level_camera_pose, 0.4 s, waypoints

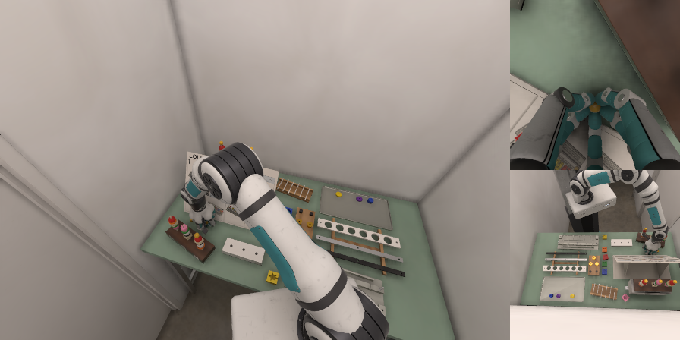R -221 860 497, 3 100 8, -82 -2 57, 12, tips 0 -14 146, 14 -5 146, 8 11 146, -8 12 146, -14 -5 146. Base. Camera 877, 0 72 70, 100 0 0
R445715374503600508418498557012t500500500i500500500m500500500r500500500l500500500 B500500500

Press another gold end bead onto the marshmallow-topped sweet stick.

R445714374503600508418498557000t500507497i490503494m494492495r506492495l510503495
